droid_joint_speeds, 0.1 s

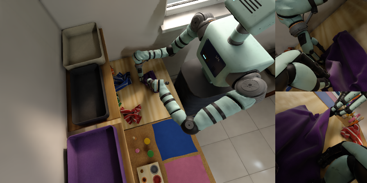R joints 24 14 3 87 88 -115 -32, 460 -194 12, 0 1 -100, 18 98 1, 34, tips 12 16 104, 18 62 105, 3 63 105. L joints 67 29 -75 98 72 -56 30, 419 -69 82, 1 0 -100, -33 94 0, 0, tips 12 -33 105, 18 -41 105, 3 -39 106. Torso joints 273. Base. Camera 568 332 955, -4 -40 -92, -96 25 -7

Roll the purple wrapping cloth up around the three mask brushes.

[0.00, 0.00, 0.00, 0.00, 0.00, 0.00, 0.00, 0.70, 0.000, 0.010, 0.000, 0.000, 0.000, 0.000, 0.000, 0.000, 0.000, 0.00, 0.00, 0.00, 0.00, 0.00, 0.00, 0.00, 1.00, 0.000, 0.000, 0.000, 0.000, 0.000, 0.000, 0.000, 0.000, 0.000, 0.000, 0.000, 0.000, 0.00]
